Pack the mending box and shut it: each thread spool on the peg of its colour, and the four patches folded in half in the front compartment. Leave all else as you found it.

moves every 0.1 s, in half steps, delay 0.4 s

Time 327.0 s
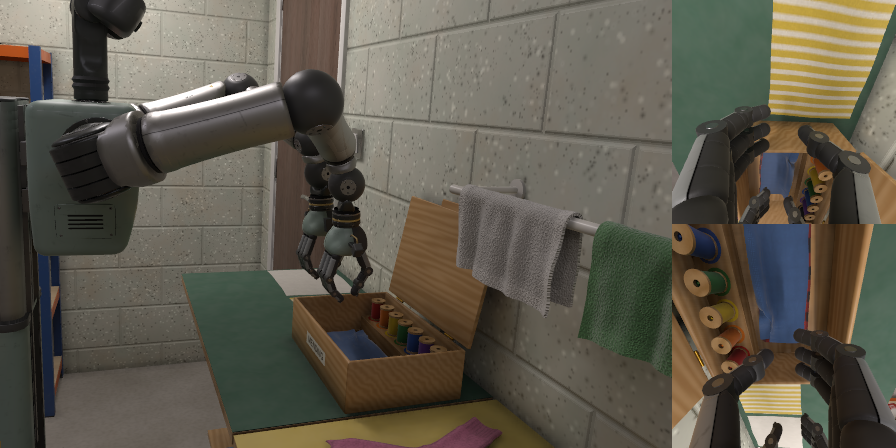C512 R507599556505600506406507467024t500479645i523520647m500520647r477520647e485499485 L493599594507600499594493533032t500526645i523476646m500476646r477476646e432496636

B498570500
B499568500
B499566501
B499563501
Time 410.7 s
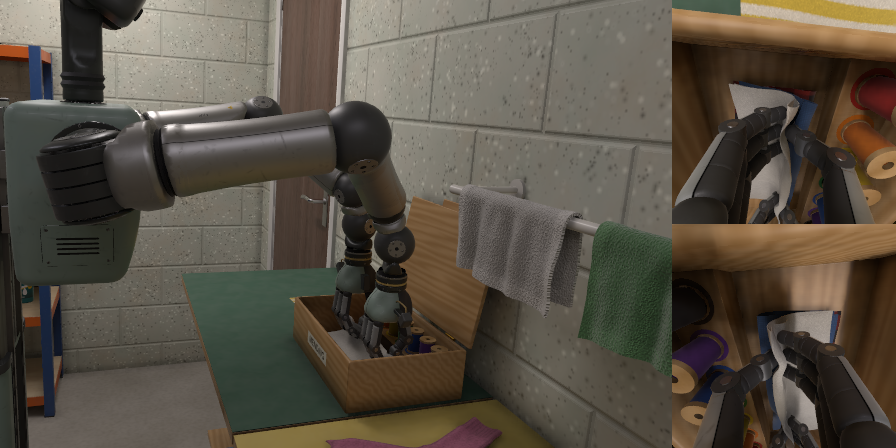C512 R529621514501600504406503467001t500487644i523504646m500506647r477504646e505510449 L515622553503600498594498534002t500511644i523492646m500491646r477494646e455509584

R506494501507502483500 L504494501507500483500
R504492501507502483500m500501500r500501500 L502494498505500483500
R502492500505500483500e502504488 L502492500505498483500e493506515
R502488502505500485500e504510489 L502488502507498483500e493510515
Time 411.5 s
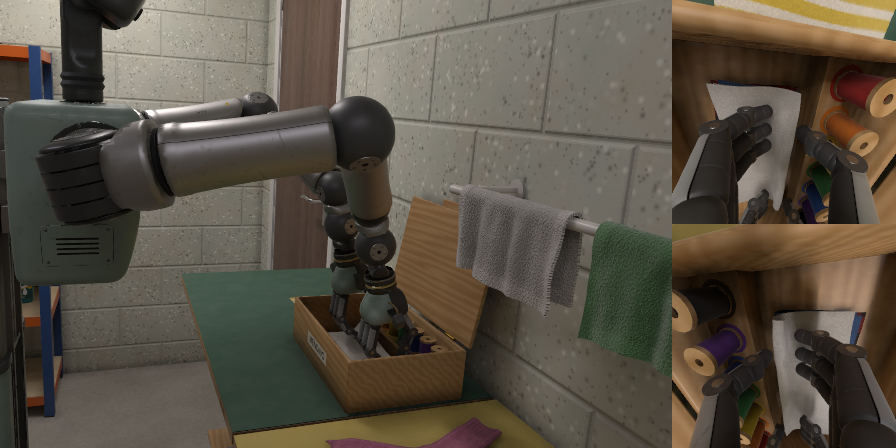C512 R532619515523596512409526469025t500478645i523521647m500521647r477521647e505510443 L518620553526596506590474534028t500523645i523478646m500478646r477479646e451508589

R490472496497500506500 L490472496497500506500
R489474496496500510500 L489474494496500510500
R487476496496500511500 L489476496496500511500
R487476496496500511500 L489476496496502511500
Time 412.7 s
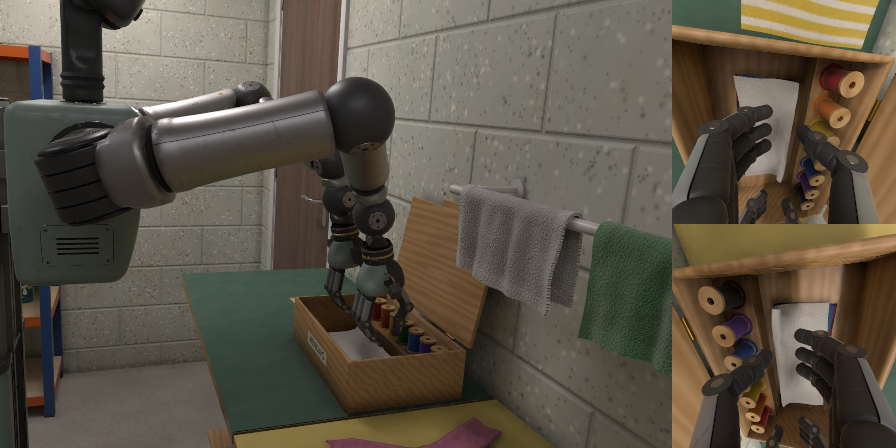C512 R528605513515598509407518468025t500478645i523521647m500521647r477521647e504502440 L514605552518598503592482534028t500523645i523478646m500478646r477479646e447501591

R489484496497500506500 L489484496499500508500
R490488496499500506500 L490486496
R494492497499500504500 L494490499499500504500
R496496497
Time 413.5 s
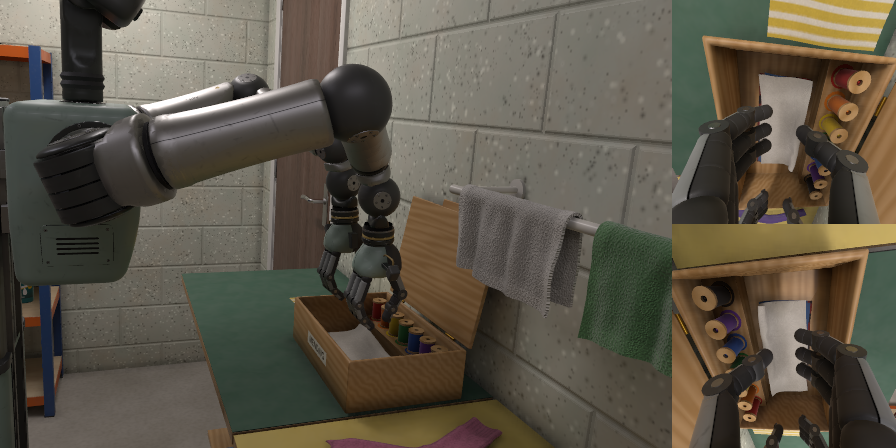C512 R523598512505600506406507467025t500478645i523521647m500521647r477521647e503499440 L510599550507600499594493534028t500523645i523478646m500478646r477479646e447497590

B500505500
B500516500
B500528499
B500539499
L494500511 B499548499
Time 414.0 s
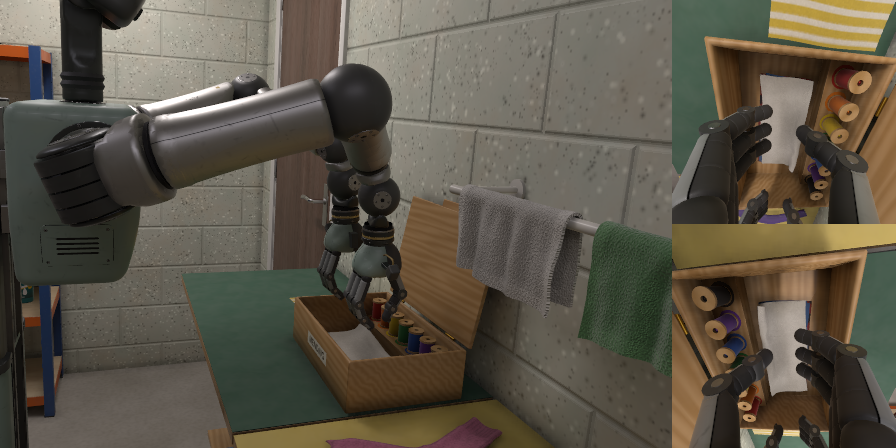C512 R523598512505600506406507467025t500478645i523521647m500521647r477521647e503499440 L509599551507600499594493534028t500523645i523478646m500478646r477479646e446497591

B499556499
B499562499
B500564499
B500567499
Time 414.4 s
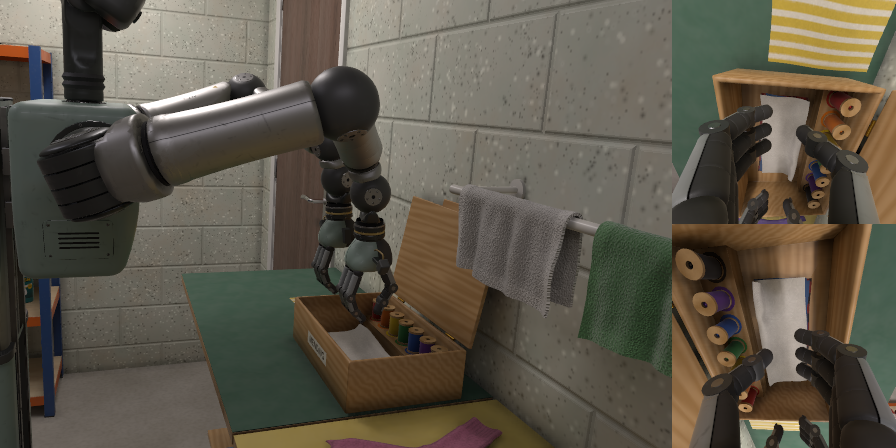C512 R517598527505600506406507467025t500478645i523521647m500521647r477521647e497499455 L504599565507600499594493534028t500523645i523478646m500478646r477479646e441497605

B500565498
B499562499
B499556499
B499551499
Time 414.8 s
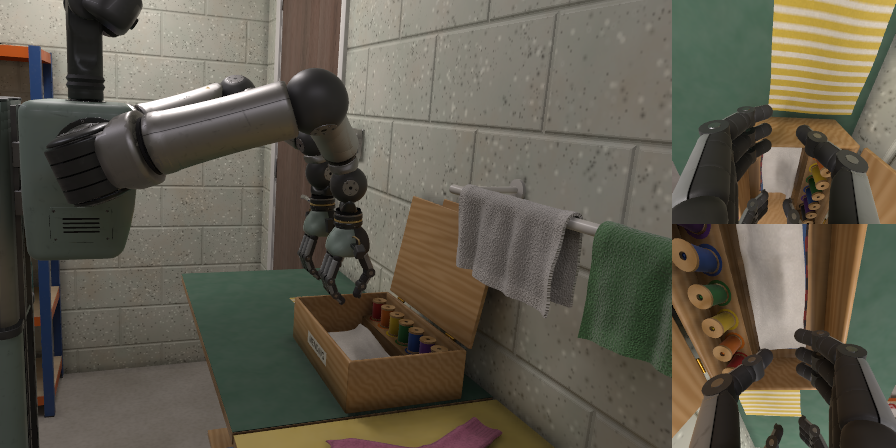C512 R508598552505600506406507468025t500478645i523521647m500521647r477521647e487499480 L494599591507600499594493533028t500523645i523478646m500478646r477479646e432497631

B500542499
B500532499
B500520500
hold
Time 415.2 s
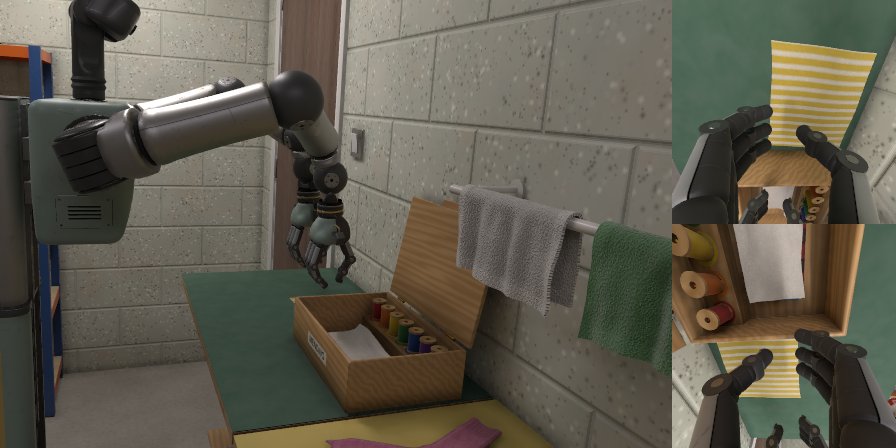C512 R499598575505600505406507468025t500478645i523521647m500521647r477521647e478499503 L485599614507600499594493533028t500523645i523478646m500478646r477479646e423497654

hold
hold
hold
hold
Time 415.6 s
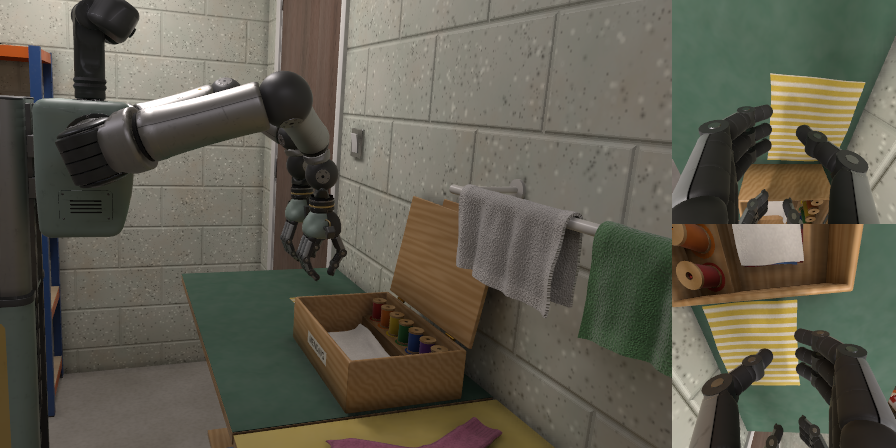C512 R495598585505600505406507468025t500478645i523521647m500521647r477521647e474499512 L482599623507600499594493533028t500523645i523478646m500478646r477479646e420497663

hold
hold
hold
hold
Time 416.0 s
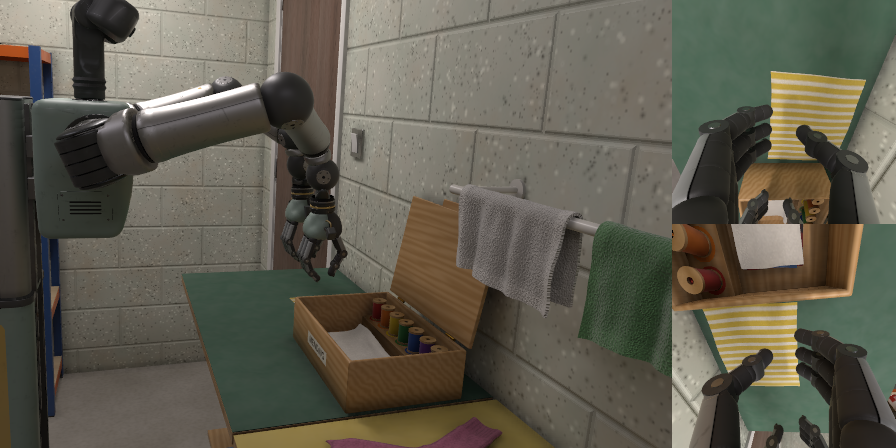C512 R496598583505600506405507468025t500478645i523521647m500521647r477521647e475499512 L482599622507600499594493533028t500523645i523478646m500478646r477479646e420497663

hold
R502500500t500499500i500501500m500501500r500501500 L502500502t500502500i500498500m500498500r500498500
R510502504t500495500i500504500m500504500r500504500 L509502506t500506500i500494500m500495500r500494500
R517504509498500502500t500492500i500508500m500508500r500508500 L517504509500500502500t500509500i500491500m500492500r500491500
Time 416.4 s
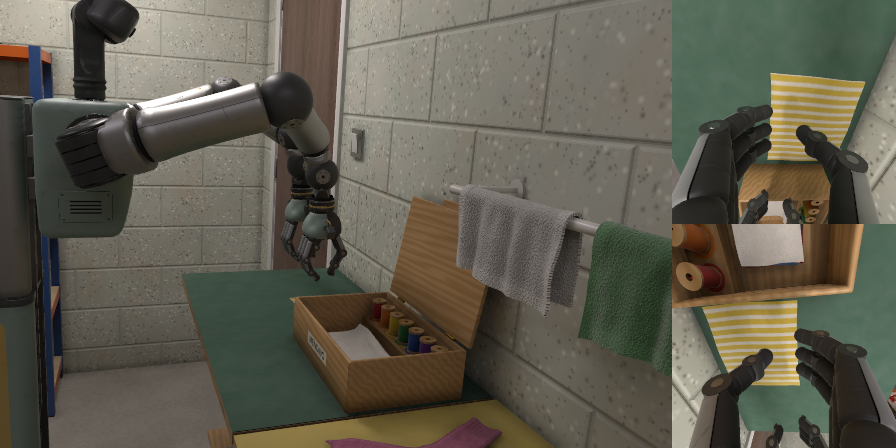C512 R496598584505600506406507468025t500478645i523521647m500521647r477521647e475499512 L482599623507600499594493533028t500523645i523478646m500478646r477479646e420497663

R525508510496500501500t500489500i500510500m500510500r500510500 L525508510t500511500i500489500m500490500r500489500
R532510514t500488500i500511500m500511500r500511500 L532510514500500502500t500512500i500489500m500488500r500489500
R536512516496500499500t500488500i500512500m500512500r500511500 L538512517500500502500t500512500i500489500m500488500r500488500
R538516517496498501500t500488500i500512500m500512500r500512500 L537516519501500504500t500511500i500490500m500490500r500490500
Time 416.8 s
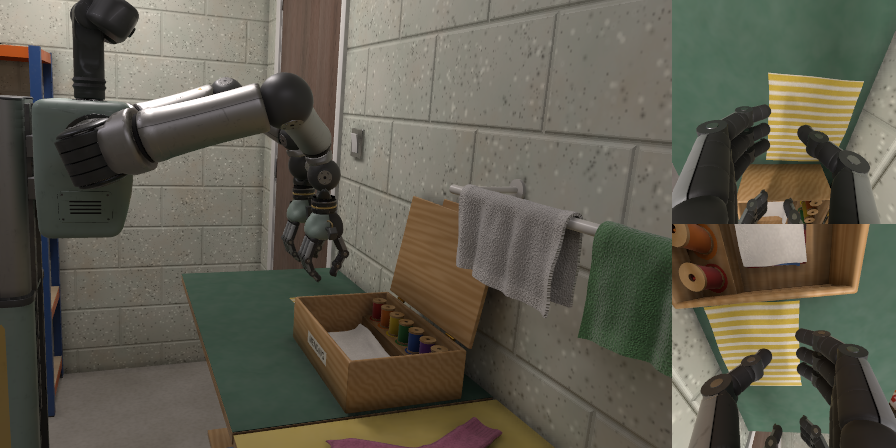C512 R498599584505600505405506468032t500474645i523524647m500524647r477524647e475500514 L485599624507600499594494533036t500528645i523473646m500474646r477474646e421498662

R536520514496498501500t500491500 L535520518
R534526512 L534526514
R531530511498500500500 L530530513500500500500t500502500
R527532511 L526534513502500500500m500499500
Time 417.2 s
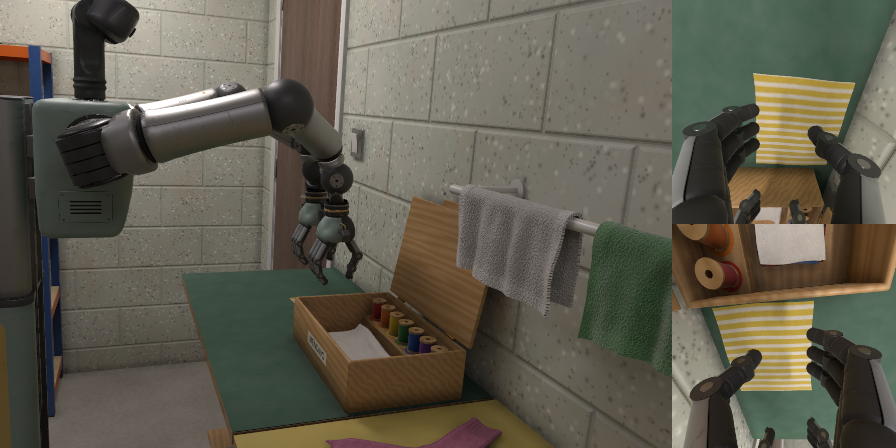C512 R506602588504600502406504467059t500461645i523538647m500538647r477538647e474503522 L493603627504600499594496533063t500540645i523461646m500461647r477460646e425502657

R523532510500500500500 L524534512502500500500
R521538508 L521538510
R517542505500500500500 L519540507502500500500
R514542502 L513544506e519554475
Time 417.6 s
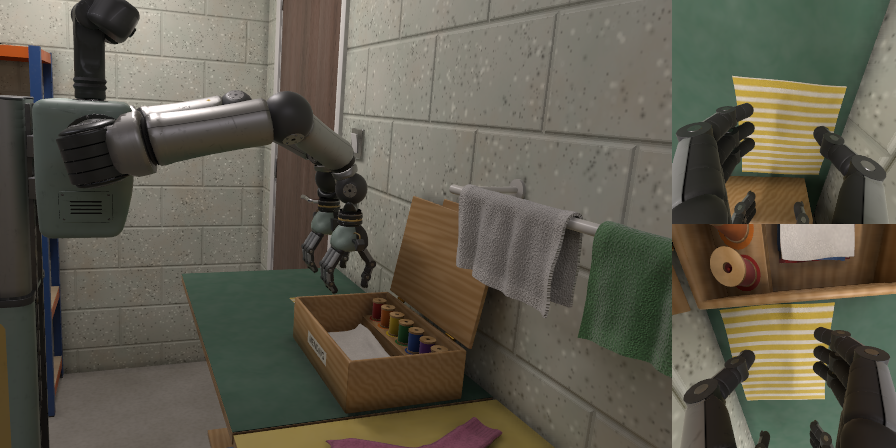C512 R513609590503600500406503467068t500456645i523542647m500542647r477542647e474509530 L500609631503600500594497533069t500544645i523457646m500458647r477457646e430508651

R508542503500500502500 L508544503500500500500e514552480
R504540503 L502542502
R500534500 L500532502
R500522498 L500520500
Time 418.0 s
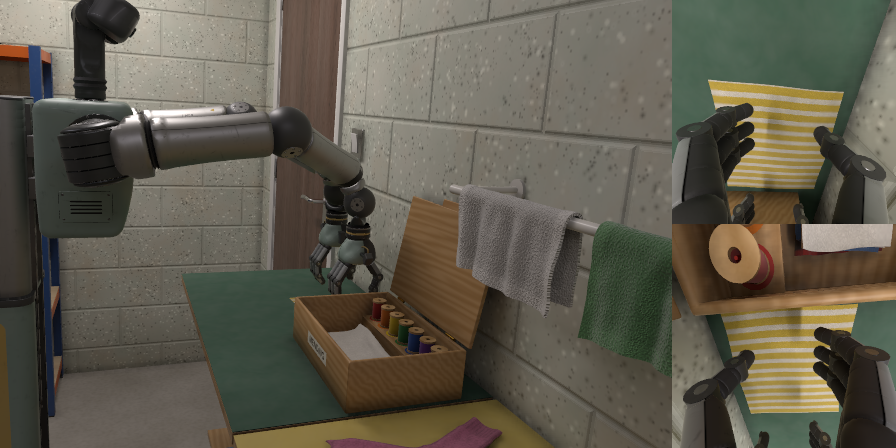C512 R518618592502600500406502467069t500456645i523542647m500542647r477543647e474516536 L505618632502600501595498533069t500544645i523457646m500457647r477457646e434516646

R498514498e496524511 L498514498
R498506500e496520510 L498506500
Re497514508
hold
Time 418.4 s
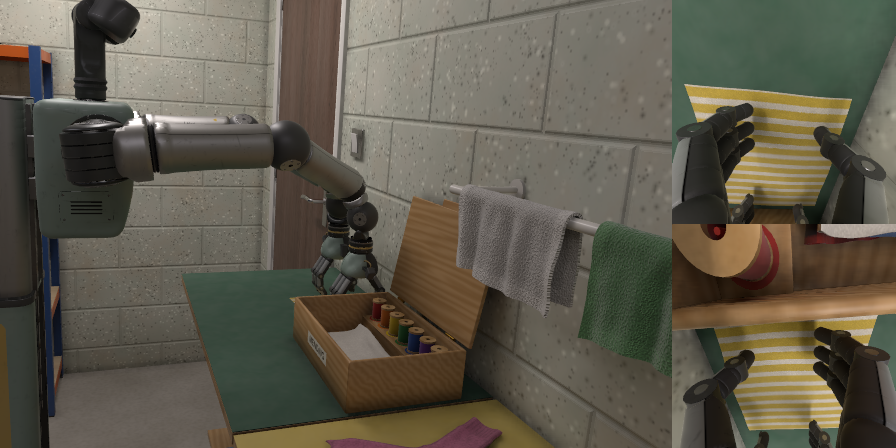C512 R519625592501600500406501467069t500456645i523542647m500542647r477543647e473522539 L505626633502600501595498533069t500544645i523457646m500457647r477457646e435522644

L498494500
R496498497
hold
L496498499
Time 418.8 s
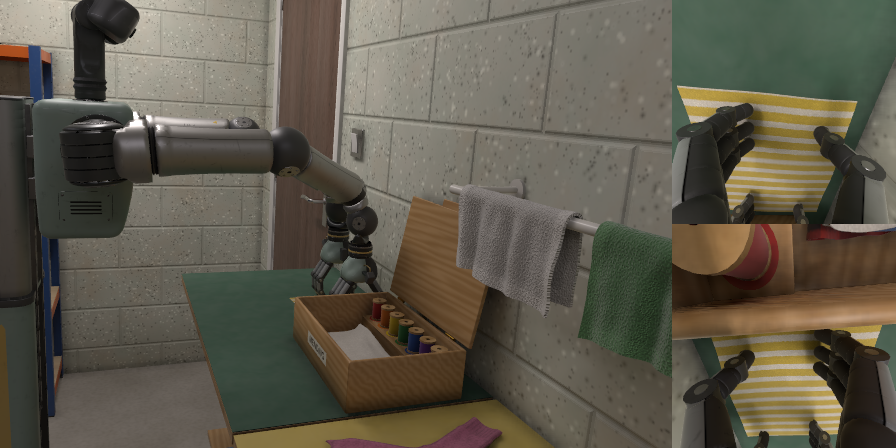C512 R519626593501600500406501467069t500456645i523542647m500542647r477543647e473524539 L506627633502600501595498533069t500544645i523457646m500457647r477457646e435523644

R496498499 L494498501
hold
hold
R496498497
hold
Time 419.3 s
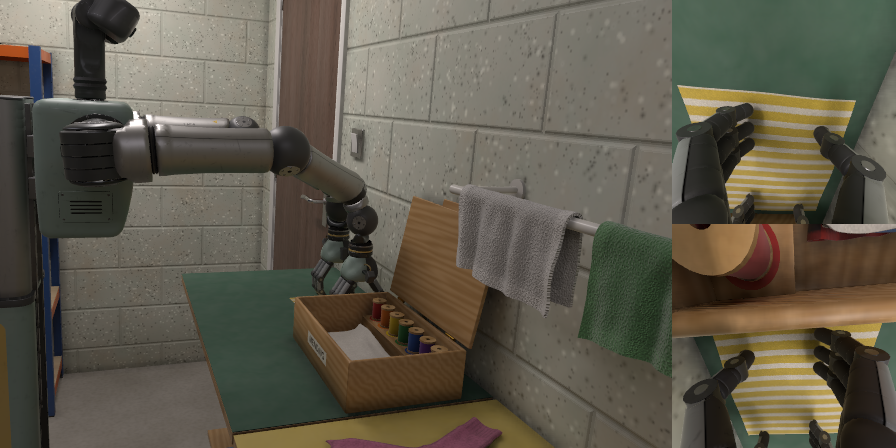C512 R519626592501600500406501467069t500456645i523542647m500542647r477543647e473524539 L505627633502600501595498533069t500544645i523457646m500457647r477457646e435523644

Lt500494500i500496500m500496500r500496500
Lt500498501
Lt500498501i500496500m500496500r500496500
Lt500498501i500496500m500496500r500496500
Lt500498501i500496500m500496500r500496500
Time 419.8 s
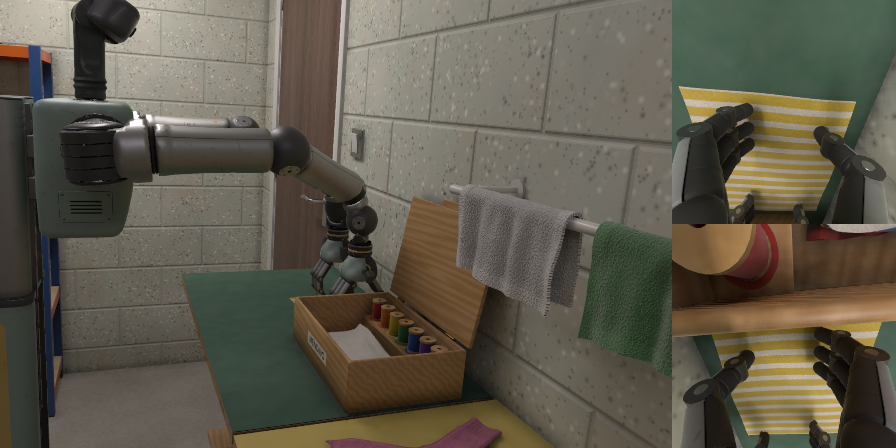C512 R519626592501600500406501467069t500456645i523542647m500542647r477543647e473524539 L505627633502600501595498533070t500544645i523457646m500457647r477457646e435523645

Lt500497501i500496500m500496500r500496500
Lt500497501i500496500m500496500r500496500
Lt500497501i500496500m500496500r500496500
Lt500496501i500496500m500496500r500496500
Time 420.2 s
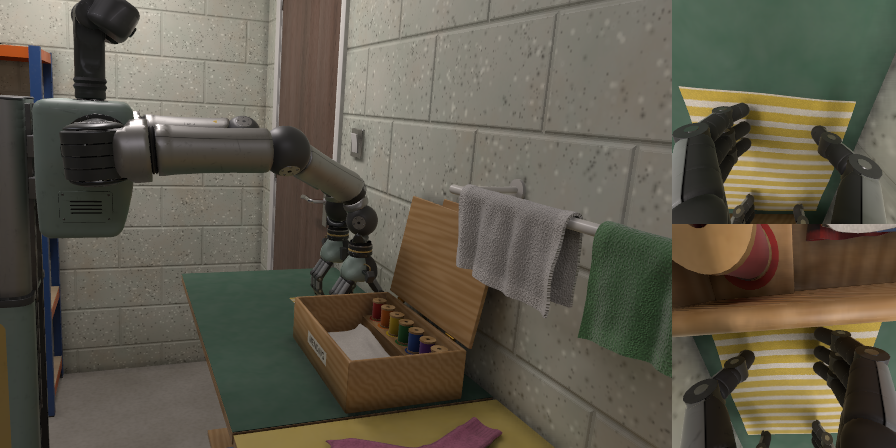C512 R519626592501600500406501467069t500456645i523542647m500542647r477543647e473524539 L505627633502600501595498533072t500541646i523451646m500451647r477451646e435523645

Lt500496500i500496499m500496499r500496499
Lt500495500i500496500m500496500r500496500
Lt500495500m500497500
Lt500496500m500498500
Rt500507500i500504500m500504500r500504500 Lt500496500i500498500m500498500r500498500
Rt500502501 Lt500496500i500498500m500498500r500498500
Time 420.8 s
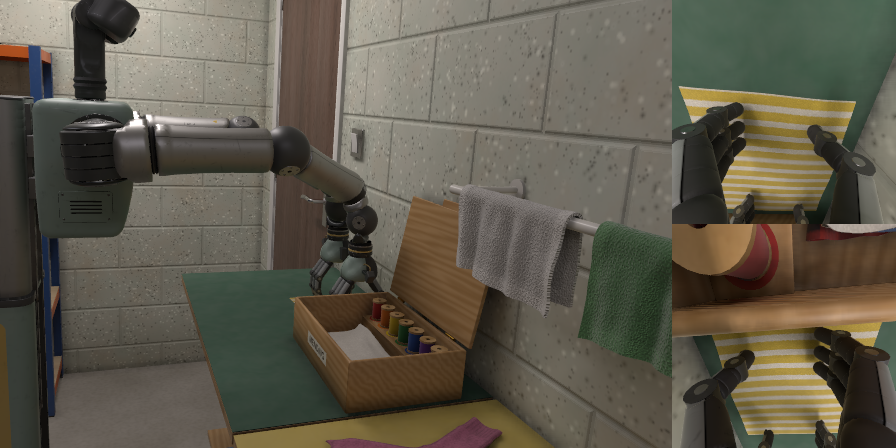C512 R519626592501600500406501467069t500456645i523542647m500542647r477543647e473524539 L505627633502600501595498533073t500536647i523445646m500446646r477446646e435523645

Rt500502501i500504500m500504500r500504500 Lt500496500
Rt500502501i500504500m500504500r500504500 Lt500496500i500498500m500498500r500498500
Rt500503501i500504500m500504500r500504500 Lt500496500
Rt500504501i500504500m500504500r500504500 Lt500496500m500498500
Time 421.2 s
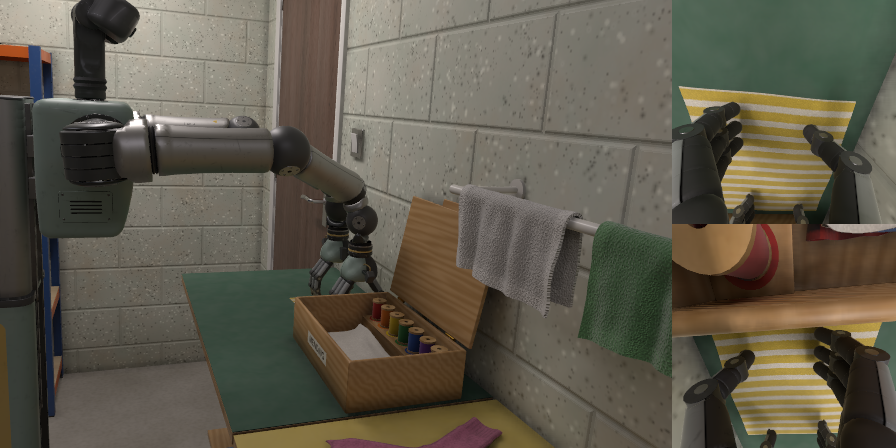C512 R519626592501600500406501467068t500458645i523544647m500544647r477544647e473524539 L505627633502600501595498533071t500531647i523442646m500443646r477443646e435523645

Rt500504501i500504500m500504500r500504500 Lt500496500i500498500r500498500
Rt500504501i500504500m500504500r500504500 Lt500496500m500498500
Rt500505500i500504499m500504499r500504499 Lt500496500
Rt500505500i500504500m500504500r500504500 Lt500495499i500498500m500498500r500498500
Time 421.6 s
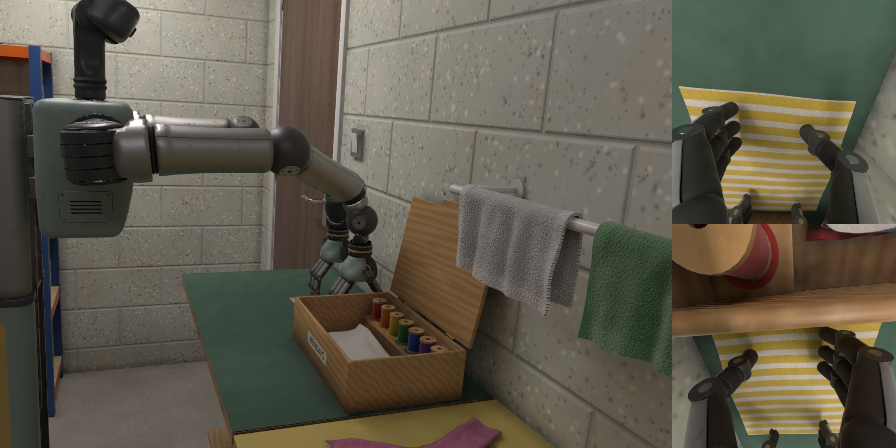C512 R519626592501600500406501467070t500461647i523549647m500549647r477549647e473524539 L505627633502600501595498533068t500527647i523441647m500441647r477441647e435523645

Rt500505500i500504500m500504500r500504500 Lt500495499
Rt500505500i500504500m500503500 Lt500495499
Rt500505500i500504500m500503500r500504500 Lt500496499m500499500
R496500497t500511500i500505500m500505500r500505500 L496500499t500491499
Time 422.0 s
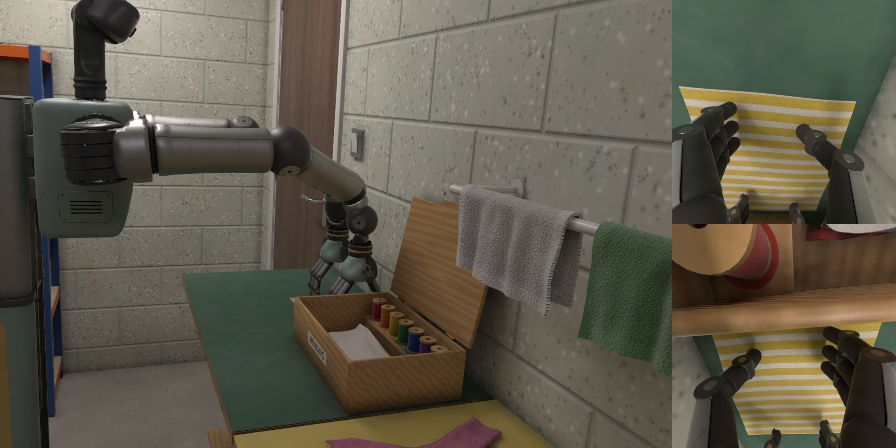C512 R519626592501600500406501467070t500465647i523553647m500553646r477553647e473524539 L505627633502600501595498533066t500522647i523439647m500439647r477439647e435523645

R496504497t500511499i500505500r500505500 L496504499
R498506500t500511499m500504500r500504500 L498508500
R498508500t500511499 L498508500
Rt500511499m500502500 L496506499
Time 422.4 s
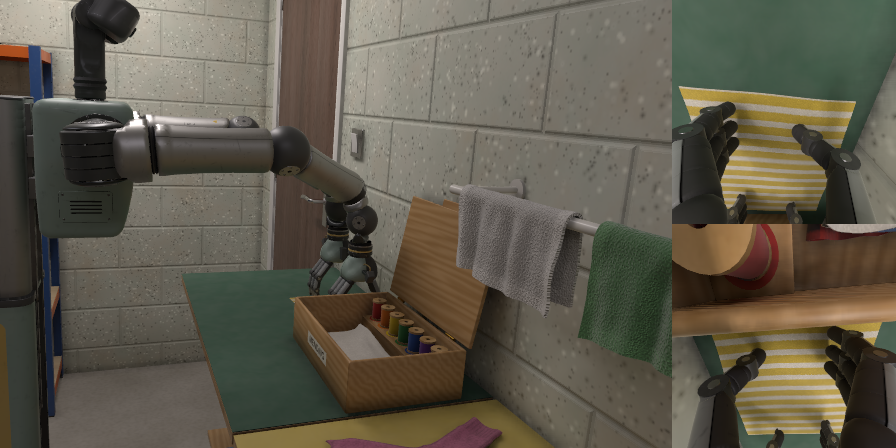C512 R519626592501600500406501467069t500471647i523558647m500557647r477558647e473524539 L505627633502600501595498533062t500517646i523438647m500438647r477438647e435523645

R496502497t500508499 L496504499
R496502497t500505499 L496502499
L496502497
R496502497t500502499
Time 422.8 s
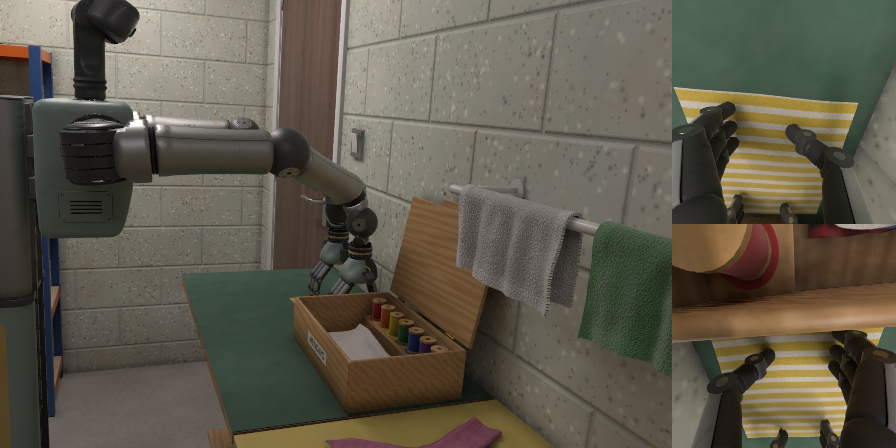C512 R519628592501600500406501467060t500483646i523562647m500562647r477562647e473525539 L505629633502600501595498533056t500511645i523438647m500438647r477438647e435524644

L496502499
hold
hold
hold
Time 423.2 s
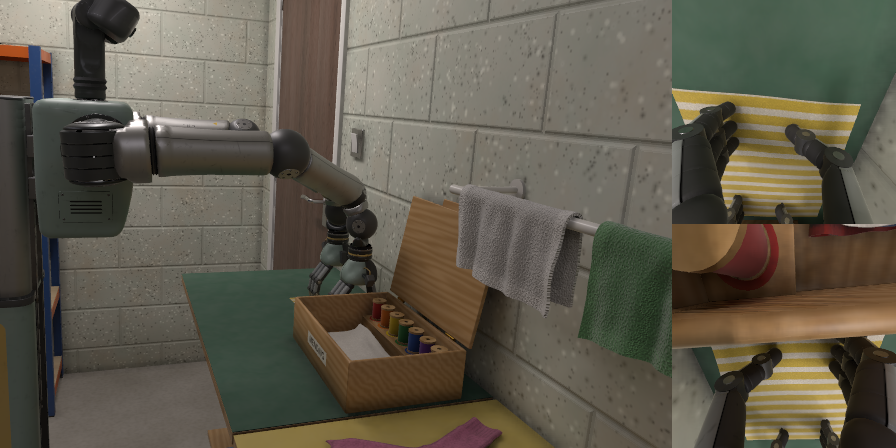C512 R519628592501600500406501467056t500489646i523562647m500562647r477562647e473525539 L505630633502600501595498533055t500510645i523438647m500438647r477438647e435525644

R496502499
hold
hold
R494502497500500498500
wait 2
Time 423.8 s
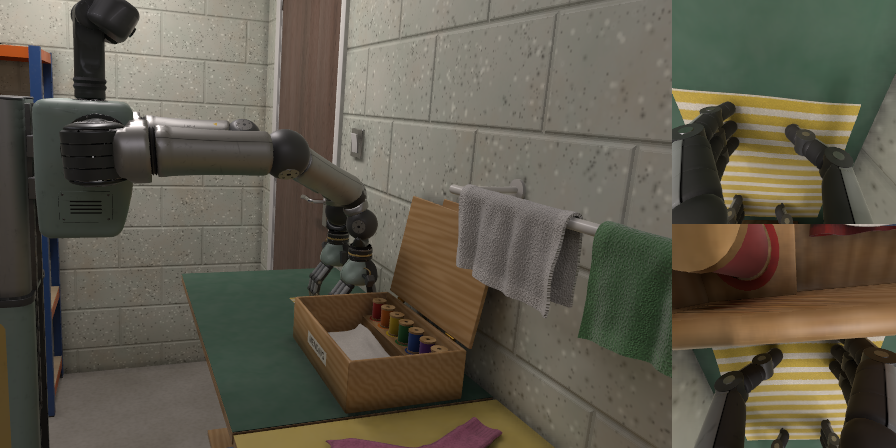C512 R519629593501600500406501467055t500490645i523562647m500562647r477563647e473525540 L505630633502600501595498532055t500510645i523438647m500438647r477438647e435525643

hold
Li500510502m500510502r500510502
hold
Li500510502m500510502r500510502
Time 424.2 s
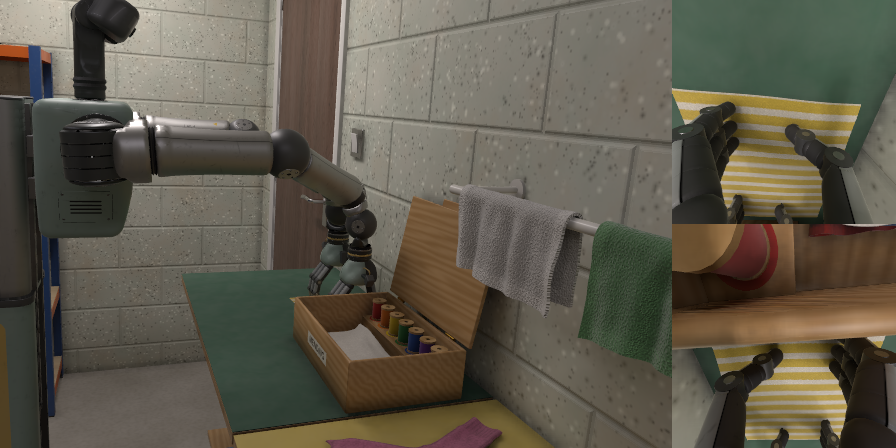C512 R519629592502600500406502467055t500490645i523562647m500563647r477562647e473525539 L505630633502600501595498532055t500510645i523438647m500438647r477438647e435525643

Li500510501m500510501r500510501
R498502500 L502504502500498498500i500510501m500510501r500510501
Li500510501m500510501r500510501
Li500510501m500510501r500510501
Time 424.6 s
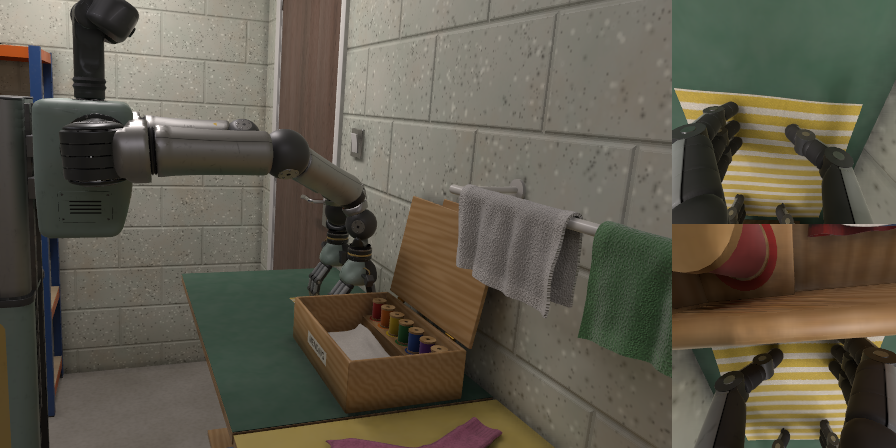C512 R518629592502600500406502467055t500490645i523562647m500563647r477562647e473525539 L505629633501600500595499532051t500510645i523442648m500442648r477443648e435525643

Li500510501m500510501r500510501
Li500510501m500510501
Li500510500r500509500
Li500509500m500509500
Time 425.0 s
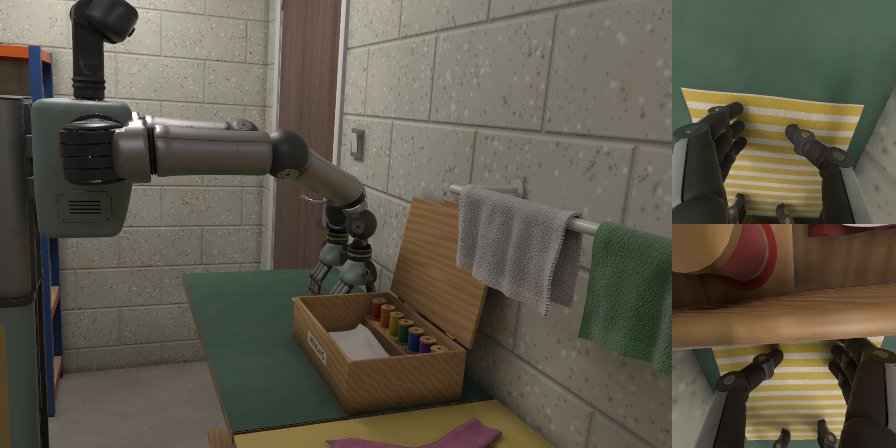C512 R519629592502600500406502467055t500490645i523562647m500563647r477562647e473525539 L504629633500600500594500533045t500510645i523448648m500448648r477449649e435525643

Li500508500m500508500r500507500
Ri500499500m500498500r500499500 Li500508500r500507500
Ri500490502m500490502r500490502 Lm500508500
Lm500508500
Ri500490501m500490501r500490501 Li500507500m500508500
Ri500490501m500490501r500490501 Lm500507500r500506500
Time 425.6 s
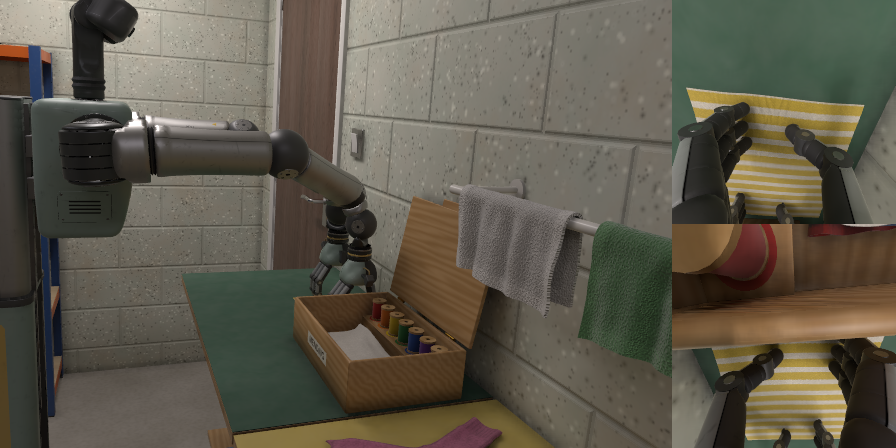C512 R519629592502600500406502467054t500490645i523562647m500562647r477562647e473525539 L504629633500600500594500533042t500510645i523453648m500451648r477454649e435525643

Ri500490501m500490501r500490501 Li500506499m500507499r500505499
Ri500490501m500490501r500490501 Li500506499
Ri500490501m500490501r500490501 Li500506499m500507499r500505499
Ri500490501m500490501r500490501 Li500506499m500507499r500505499
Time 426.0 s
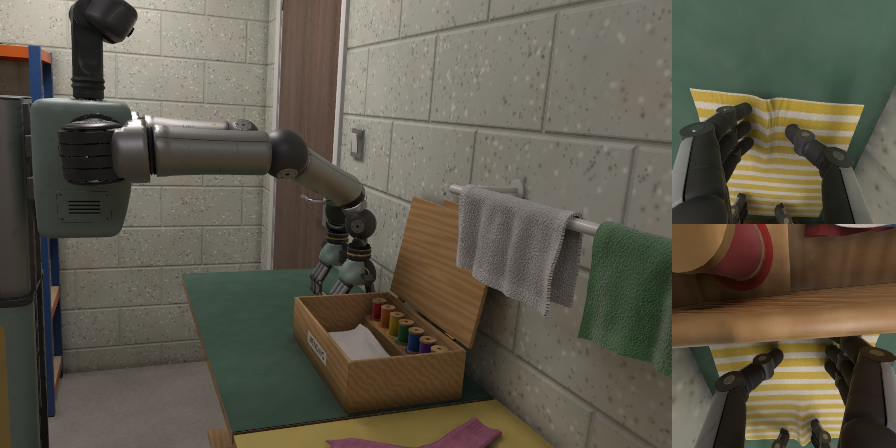C512 R518628592501600500406501467047t500490645i523555648m500555648r477556648e473525539 L504629633500600500594500533039t500510645i523456648m500454648r477456648e435525643

Ri500491500m500491500r500490500 Lm500507499r500506499
hold
Ri500493500m500493500 Lr500503500
Ri500493500m500493500r500493500
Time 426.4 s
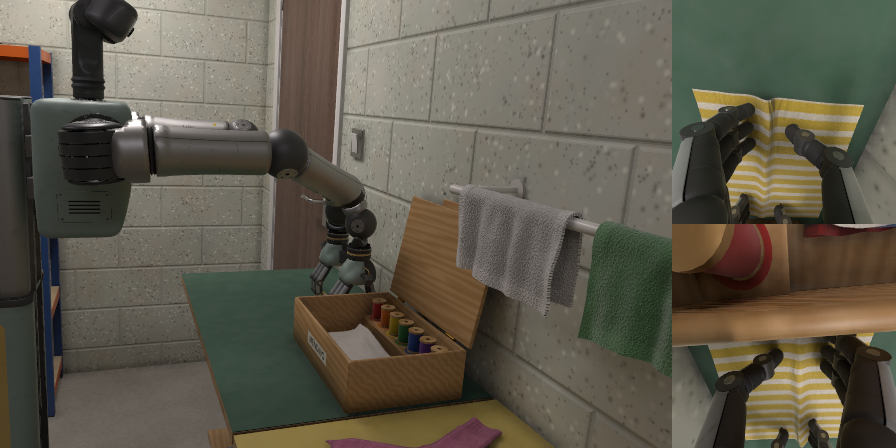C512 R518628592501600500406500467042t500490645i523550649m500550649r477550649e473525540 L505629633501600500594499533036t500510645i523460647m500457647r477459647e435525643

Rr500493500 Lm500504500
R506504501 L504502503
R510504502i500494499m500494499r500494499 L508502503
R510504502m500494499r500494499 L510502504
R510504504i500494499m500494499r500494499 L511502504e507522485
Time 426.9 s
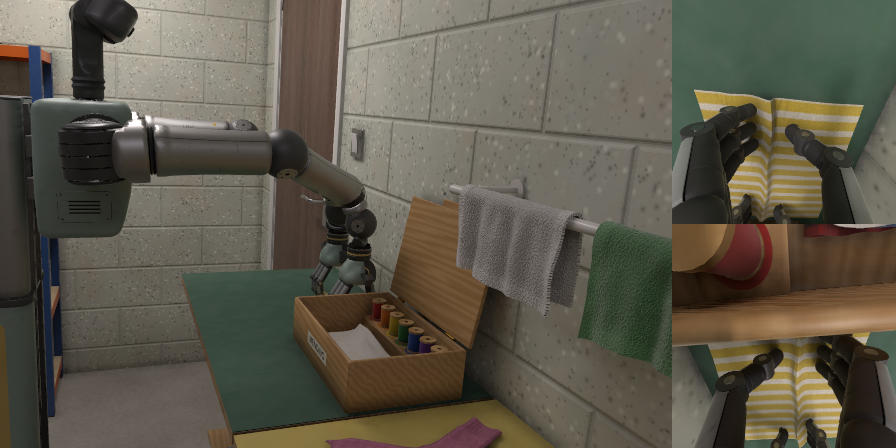C512 R518628592501600500406500467038t500490645i523545648m500545648r477545648e473525540 L505630633501600500594499533031t500510645i523461646m500461647r477463647e435525643

R510502504i500494499m500494499r500494499 L510502504e507524485
R510502502m500494499 L510502504
R508502501 L508502503
Rr500498500
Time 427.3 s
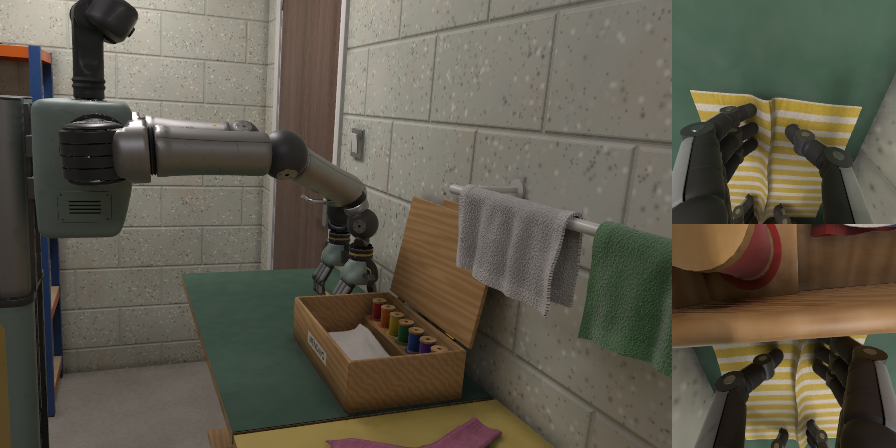C512 R520628593501600500406501467035t500490645i523542647m500542647r477541647e472526541 L507630634501600500594499533030t500510645i523461646m500463647r477461647e436527641

hold
hold
R498500500500500500500m500499500 L500502502500500500500
L502502502500500502500
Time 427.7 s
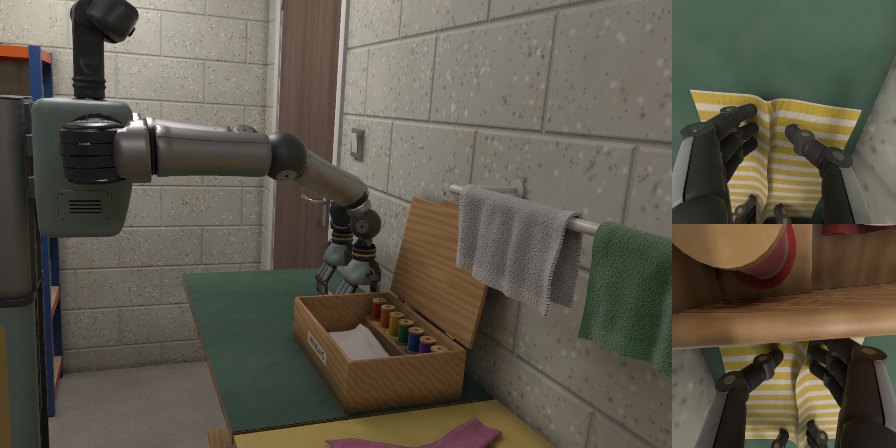C512 R521628593502600500406501467029t500490645i523539647m500537646r477537647e472527543 L508630634501600500594499533030t500510645i523461646m500463647r477461647e436529639

R498500500500500502500
hold
hold
hold
Lt500499500i500506501m500506501r500507501
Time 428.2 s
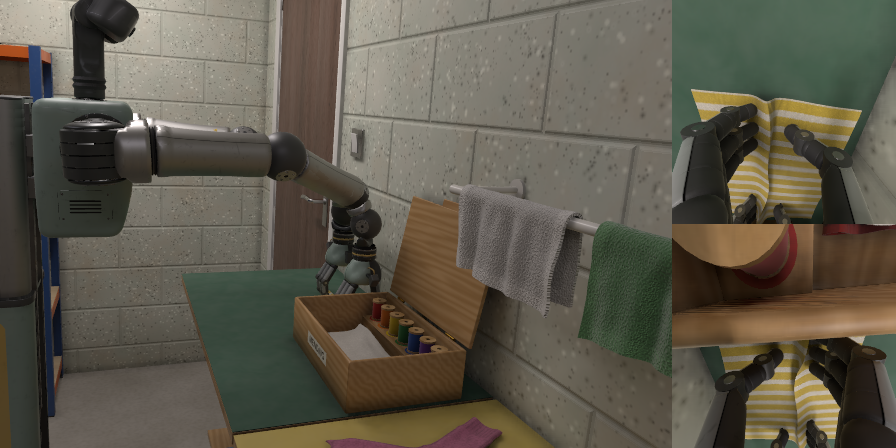C512 R521629593500600500406500467029t500490645i523538647m500537646r477537647e471527543 L508630634500600500594500533029t500509645i523462646m500463647r477461647e437530637

Lt500499499m500505501
Lm500505501r500507500
Li500507500m500506500r500508499
Li500507500m500507500r500508499
Li500507500r500507500
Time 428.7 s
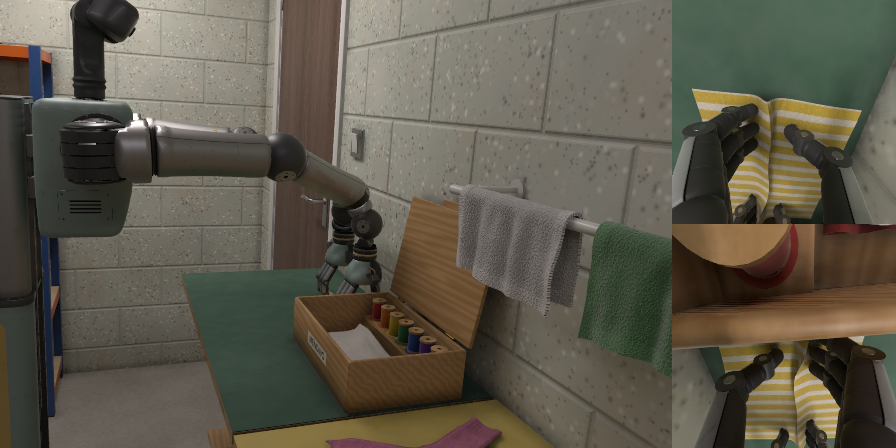C512 R521628594500600500406500467029t500490645i523537647m500537646r477537647e471527544 L508629634499600500594501533026t500509645i523464647m500465647r477462648e437530637

Li500508500m500507500r500506500
Lm500507500r500506500
Li500508500m500507500r500506500
Li500508499m500507499r500506499
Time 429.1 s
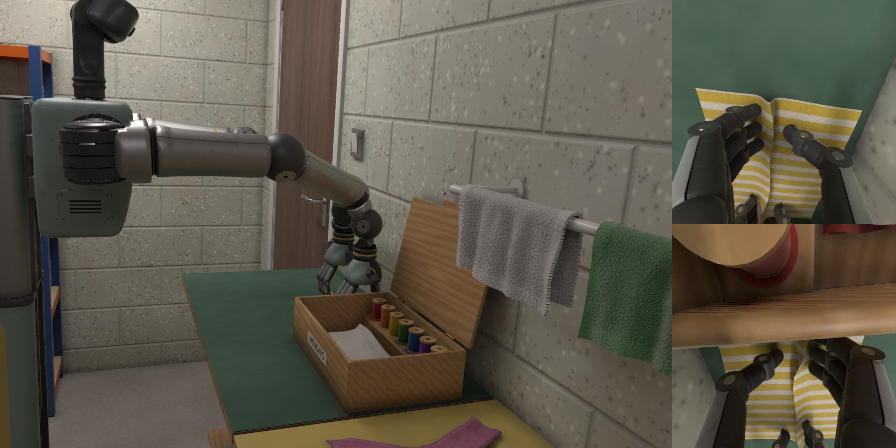C512 R521628593500600500406500467029t500490645i523537647m500537646r477537647e471527544 L508629634499600500594501533023t500508644i523467648m500467648r477471647e437530636

Li500508499m500508499r500506499
Li500508499r500504500
Rt500502499 Lm500507499
Ri500494501m500495501r500494501 Lm500506499
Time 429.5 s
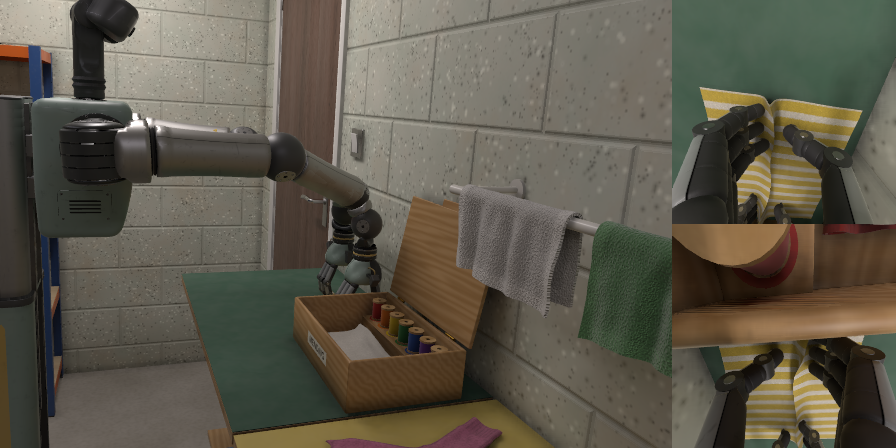C512 R521629593500600500406500467029t500490645i523537647m500537646r477537647e471527544 L508629634499600500594501533021t500508644i523470648m500470648r477478647e437530636

Lm500506500
Ri500494500m500495501 Li500508499m500506500
Ri500493500m500494501r500493500 Lm500506500
Ri500493499m500494500r500492499
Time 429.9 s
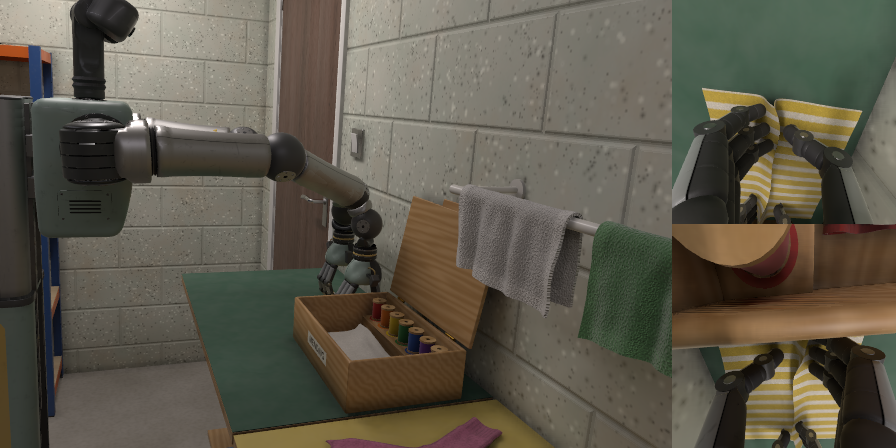C512 R521629593500600500406500467027t500491644i523537647m500536647r477536647e471527544 L508629634499600500594501533013t500508644i523471648m500478647r477481647e437530636

Ri500493500m500493500 Li500507499
Ri500493500m500493500r500493500 Li500506499
Ri500494500m500493500r500494500
Ri500493499m500492499r500494500
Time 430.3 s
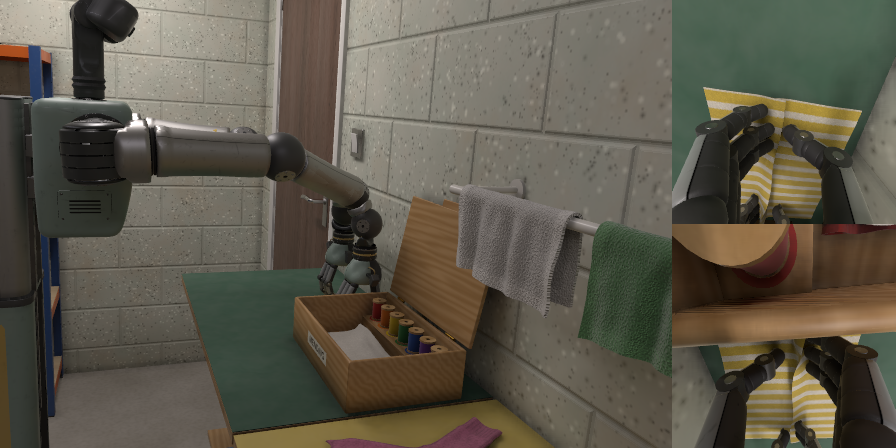C512 R521628593500600500406500467021t500492644i523529647m500531648r477530648e471527544 L508629634499600500594501533009t500508644i523476647m500481647r477482647e437530636

Rm500492499r500493499 Li500501500
Rm500492499
Ri500498500m500493499
Rm500493499
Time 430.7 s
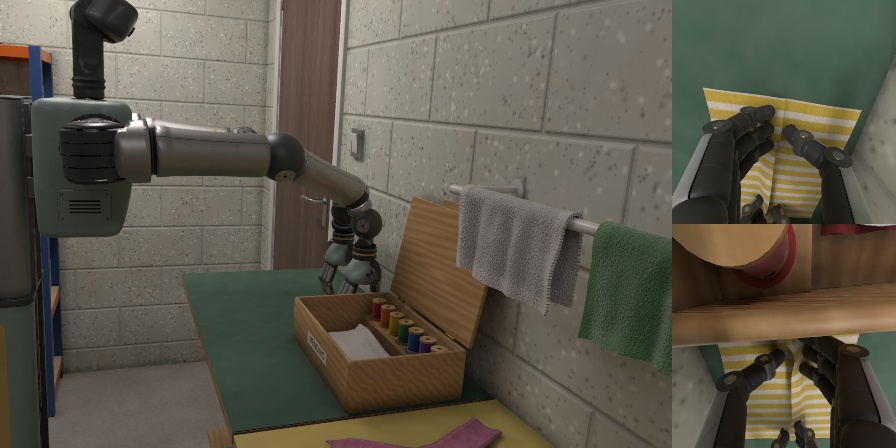C512 R521628593500600500406500467018t500492644i523522647m500527648r477523647e471527544 L508629634500600500594500533010t500508644i523482646m500481648r477482647e437530637

Rm500493499
Rm500493499
hold
hold
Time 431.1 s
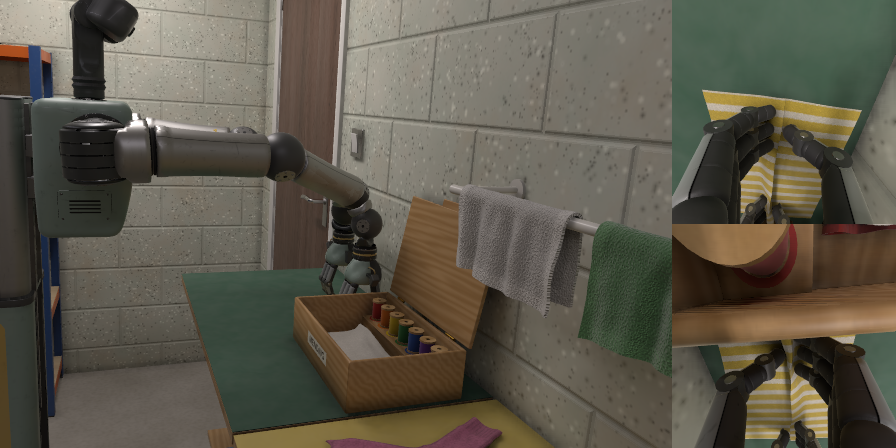C512 R521628593500600500406500467012t500492644i523518647m500522647r477519647e471527544 L508629634500600500594500533010t500508644i523482646m500481648r477482647e437530637

hold
Rt500502499i500497500m500491497r500496500
hold
Rm500491496
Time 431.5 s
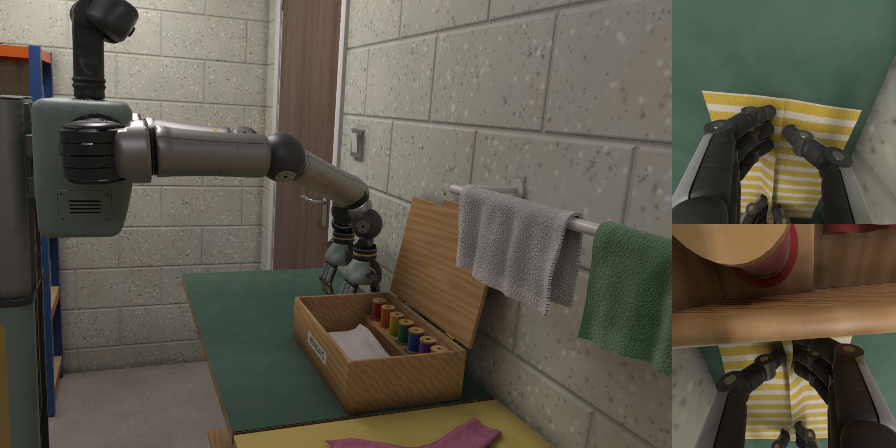C512 R521628594500600500406500467006t500492644i523518647m500516647r477518647e471527544 L508629634500600500594500533010t500508644i523482646m500481648r477482647e437530637

Rm500491496
Rm500491496
hold
Rm500491496
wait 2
